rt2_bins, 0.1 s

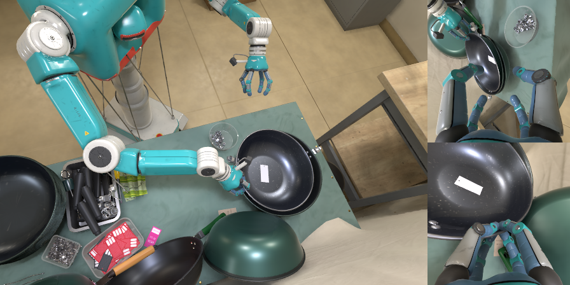R 696 -284 138, 69 13 -71, 10 -99 -9, 1, tips 0 -6 123, 8 0 123, 0 8 122, -13 0 122. L 582 39 229, 40 -63 -67, -85 2 -52, 66, tips 0 40 123, 41 0 123, 0 -40 123, -39 0 123. Camera 577 -544 987, -5 39 -92, 89 43 13

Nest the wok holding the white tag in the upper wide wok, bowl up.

0 131 128 126 128 128 128 255 128 128 128 127 128 126 130 128 127 127 129 129 121 132 131 128 128 128 121 128 128 128 128 128 128 128 128 128 128 128 128
